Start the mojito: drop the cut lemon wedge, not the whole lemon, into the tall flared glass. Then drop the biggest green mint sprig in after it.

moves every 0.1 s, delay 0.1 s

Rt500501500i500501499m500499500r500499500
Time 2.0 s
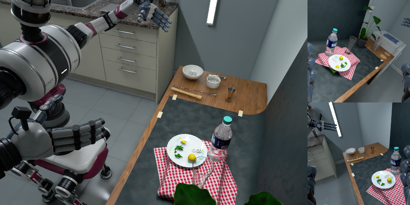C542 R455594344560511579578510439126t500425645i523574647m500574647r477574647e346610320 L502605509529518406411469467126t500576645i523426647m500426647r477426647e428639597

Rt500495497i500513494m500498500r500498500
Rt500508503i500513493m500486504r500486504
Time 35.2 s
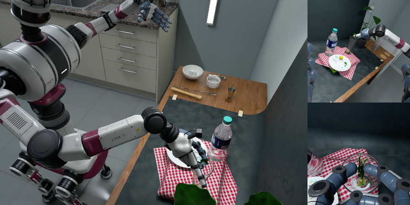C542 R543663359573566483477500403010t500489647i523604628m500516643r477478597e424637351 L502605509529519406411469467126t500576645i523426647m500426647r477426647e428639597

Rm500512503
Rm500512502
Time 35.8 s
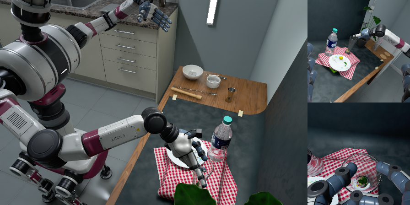C542 R543663359573566483477500403029t500489646i523604628m500535646r477478597e424637351 L502605509529519406411469467126t500576645i523426647m500426647r477426647e428639597

R491488502
R481475504
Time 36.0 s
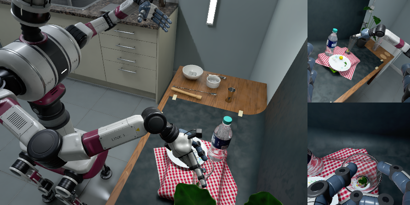C542 R543663359573566483477500403030t500489646i523604628m500536647r477478597e424637351 L502605509529519406411469467126t500576645i523426647m500426647r477426647e428639597

R469467507e483490480
R461468509e479491477
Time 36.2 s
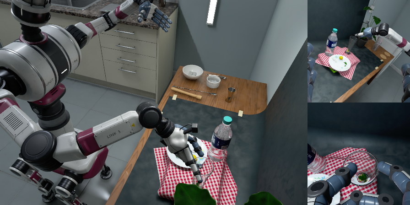C542 R538656360573566482477500403030t500489646i523604628m500536647r477478597e422635347 L502605509529518406411469467126t500576645i523426647m500426647r477426647e428639597

R458473510e478492477
R460478509e480493481
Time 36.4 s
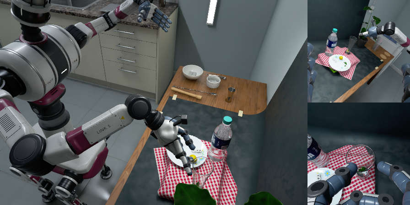C542 R529650362574565482477500403030t500489646i523604628m500536647r477478597e418633343 L502605509529518406411469467126t500576645i523426647m500426647r477426647e428639597

R468482508
R476487506
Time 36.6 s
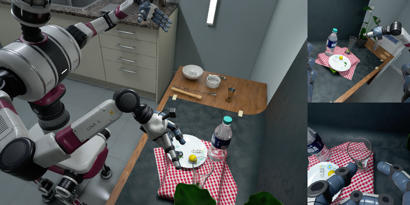C542 R521646364574565482477500403030t500489646i523604628m500536647r477478597e413632338 L502605509529518406411469467126t500576645i523426647m500426647r477426647e428639597

R487494503
hold
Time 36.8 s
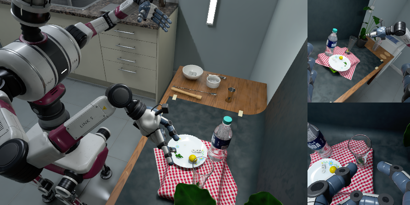C542 R517643366574565482477500403030t500489646i523604628m500536647r477478597e411631336 L501605509529518406411469467126t500576645i523426647m500426647r477426647e428639597

hold
hold
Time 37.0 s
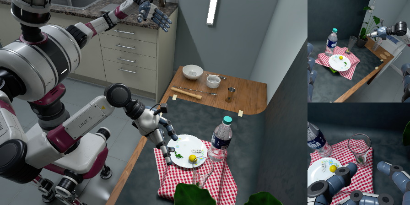C542 R517643365573566483477500403030t500489646i523604628m500536647r477478597e410630336 L502605509529519406411469467126t500576645i523426647m500426647r477426647e428639597

hold
hold
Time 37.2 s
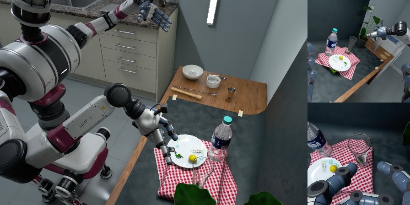C542 R517643365573566483477500403030t500489646i523604628m500536647r477478597e410630336 L501605509529519406411469467126t500576645i523426647m500426647r477426647e428639597

R500500500
hold
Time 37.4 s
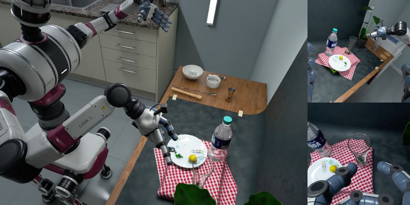C542 R517643365573566483477500403030t500489646i523604628m500536647r477478597e410630336 L502605509529519406411469467126t500576645i523426647m500426647r477426647e428639597

hold
hold
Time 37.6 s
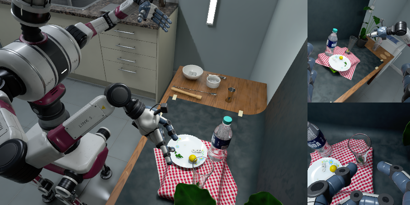C542 R517643365573566483477500403030t500489646i523604628m500536647r477478597e410630336 L502605509529519406411469467126t500576645i523426647m500426647r477426647e428639597

hold
hold
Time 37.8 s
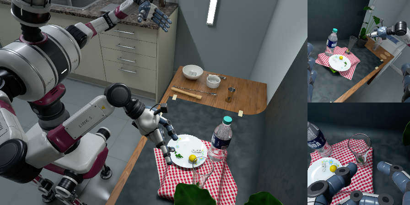C542 R517643365573566483477500403030t500489646i523604628m500536647r477478597e410630336 L502605509529519406411469467126t500576645i523426647m500426647r477426647e428639597

hold
hold
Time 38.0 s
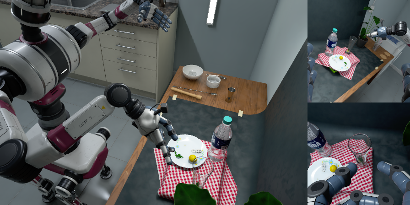C542 R517643365573566483477500403030t500489646i523604628m500536647r477478597e410630336 L502605509529519406411469467126t500576645i523426647m500426647r477426647e428639597

hold
hold
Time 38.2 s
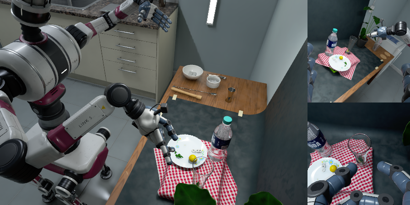C542 R517643365573566483477500403030t500489646i523604628m500536647r477478597e410630336 L502605509529519406411469467126t500576645i523426647m500426647r477426647e428639597

done
